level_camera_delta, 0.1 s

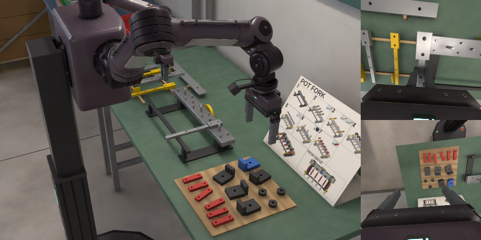R 204 720 1045, 0 100 0, -40 0 92, 110. L -95 953 1807, 0 100 0, 42 0 -91, 15. Base. Camera 1084, -1 55 84, 100 3 0

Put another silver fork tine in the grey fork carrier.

R500500500500500500500 L522500451500500500485 B500500500
